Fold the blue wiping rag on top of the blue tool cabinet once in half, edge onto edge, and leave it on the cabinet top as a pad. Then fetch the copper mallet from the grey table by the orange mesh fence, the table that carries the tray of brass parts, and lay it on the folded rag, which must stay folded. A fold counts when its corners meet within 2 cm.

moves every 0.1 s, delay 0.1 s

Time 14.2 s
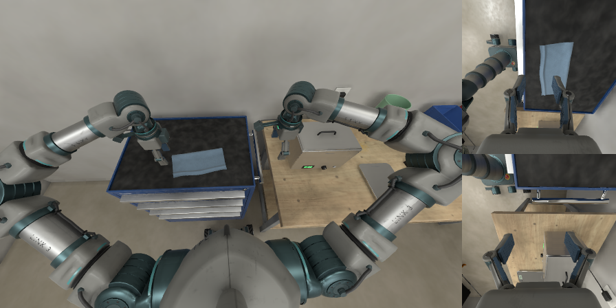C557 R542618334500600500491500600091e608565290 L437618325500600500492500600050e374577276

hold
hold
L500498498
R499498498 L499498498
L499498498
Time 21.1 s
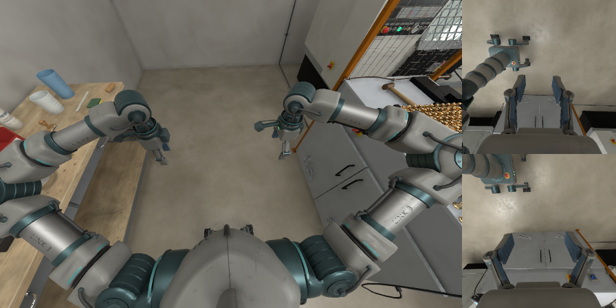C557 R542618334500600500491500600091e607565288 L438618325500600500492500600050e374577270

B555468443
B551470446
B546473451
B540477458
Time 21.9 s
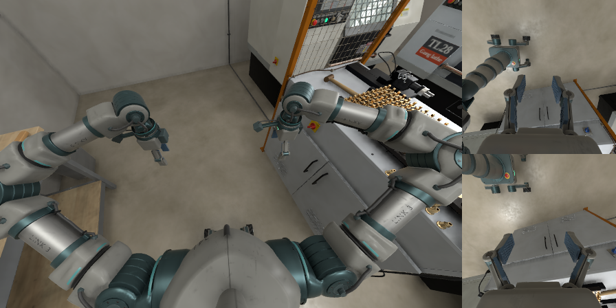C558 R541619333500600500491500600091e606565288 L436618324499600499492501600050e372577273

B506500495
B513501490
B523501481
B533501473
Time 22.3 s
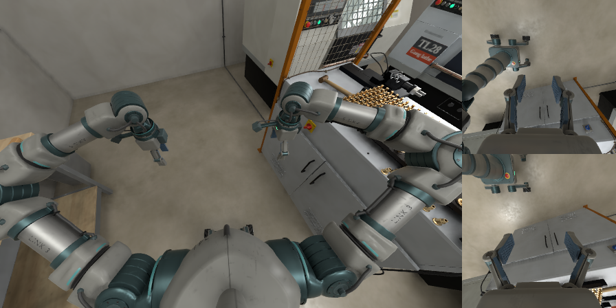C557 R541618335501600501491499600091e607565292 L436618326500600501492499600050e374577275

B543501466
B551501460
B557501454
B562501450
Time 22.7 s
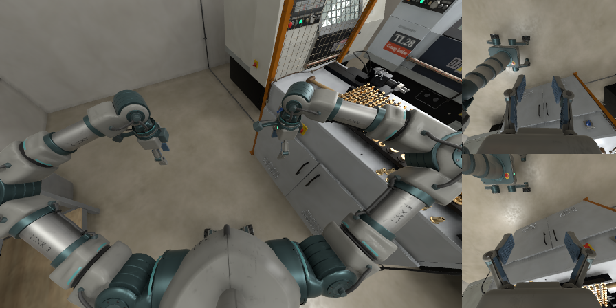C557 R542618335501600500491500600091e608565289 L437618326500600500492500600050e375577271

B565501448
B567502446
B566502446
B564501448
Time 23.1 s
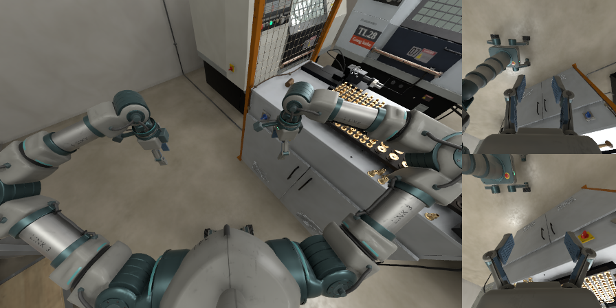C558 R542618334501600500491500600091e608565288 L437618325500600500492500600050e375577270

B561501451
B556501455
B549501461
B541501467
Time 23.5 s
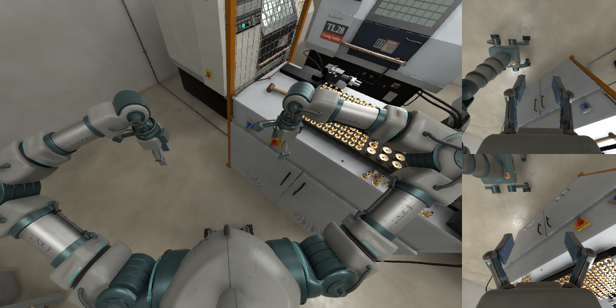C558 R542618334501600500491500600091e609565287 L438619325500600499492501600050e375577271

B532501474
B522501482
B512501491
B506501497
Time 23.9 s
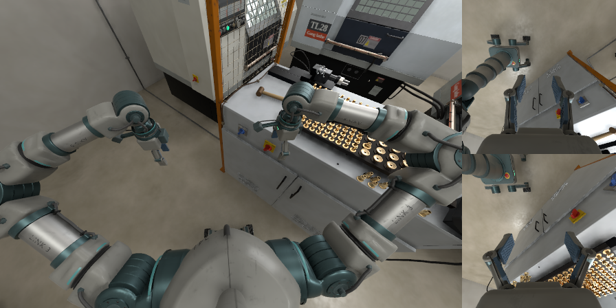C558 R542618333500600500491500600091e608565288 L437618324500600499492501600050e374577273

B509502498
B519505497
B530508496
B540510494
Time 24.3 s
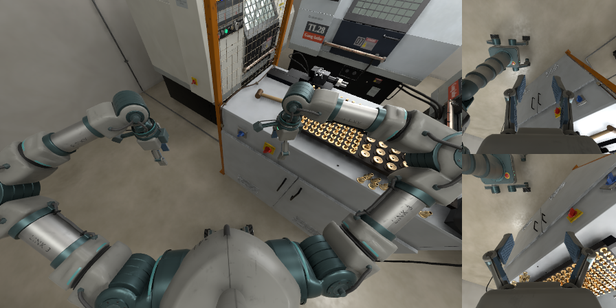C557 R541618335500600501491499600091e607565290 L437618326500600501492499600050e374577276

B548512492
B555513491
B560514491
B563514491
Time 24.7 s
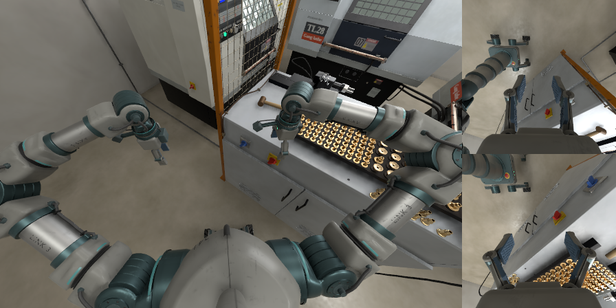C557 R541618335501600500491500600091e608565288 L437618325500600500492500600050e375577273

B564515490
B563515490
B560514490
B555513491
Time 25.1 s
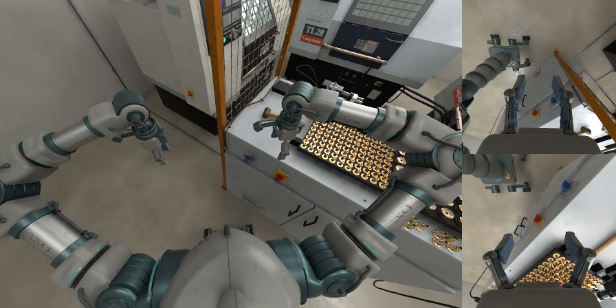C558 R542618334501600500491500600091e609565286 L437618325500600500492500600050e376577272

B549511492
B541510494
B532508495
B522505496
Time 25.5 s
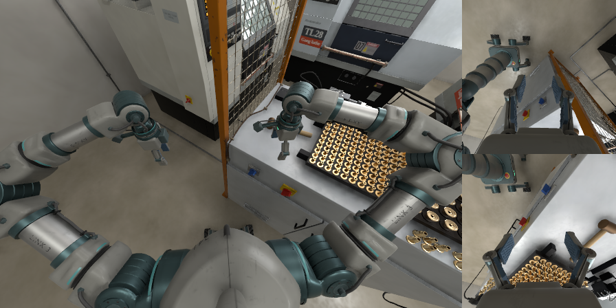C558 R542618334501600500491500600091e609565287 L437619324500600500492500600050e376577273

B511502498
hold
hold
hold
